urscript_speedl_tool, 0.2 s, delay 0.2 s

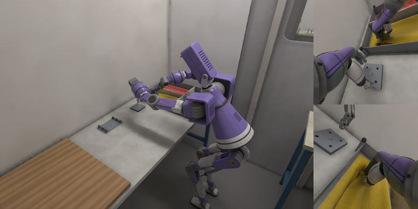R -40 921 1620, 0 100 0, -84 0 55, 0, tips 16 37 123, 16 57 124, 7 44 68, -10 40 60. L -182 857 1490, 0 99 -10, -1 -10 -99, 70, tips 15 -4 125, 21 -89 125, 4 -89 125, -13 -90 122. Base. Camera 1760, -1 52 85, 100 2 0

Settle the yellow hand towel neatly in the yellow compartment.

speedl(in_tool([0.003, 0.015, 0.000, 0.14, -0.01, 0.00]), a=5) # right
rq_move(234) # right
set_thumb([-0.001, -0.006, 0.002]) # right
set_index([0.000, 0.007, 0.002]) # right
set_middle([0.000, -0.001, 0.008]) # right
set_ring([0.000, 0.000, 0.009]) # right
speedl(in_tool([0.000, 0.000, 0.000, 0.00, 0.00, 0.00]), a=5) # left
rq_move(69) # left
set_thumb([0.000, 0.000, 0.000]) # left
set_index([0.000, 0.000, 0.000]) # left
set_middle([0.000, 0.000, 0.000]) # left
set_ring([0.000, 0.000, 0.000]) # left
set_base([0.000, 0.000, 0.00])
